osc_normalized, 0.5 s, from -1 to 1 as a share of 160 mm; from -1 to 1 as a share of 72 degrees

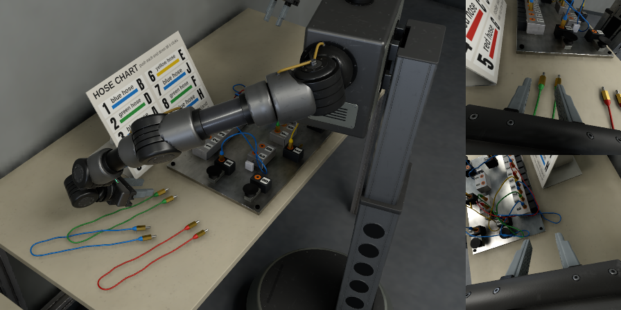R 384 -441 245, 20 54 -82, 94 -35 0, 40. L 521 286 59, -43 -75 -50, -87 50 0, 40. Base. Camera -115 1291 1232, 26 -70 -67, -93 -36 1

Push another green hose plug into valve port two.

[0.000, 0.000, 0.000, 0.000, 0.000, 0.000, 0.27, -0.087, -0.151, -0.141, 0.001, 0.000, -0.014, 0.48, 0.000, 0.000, 0.000]
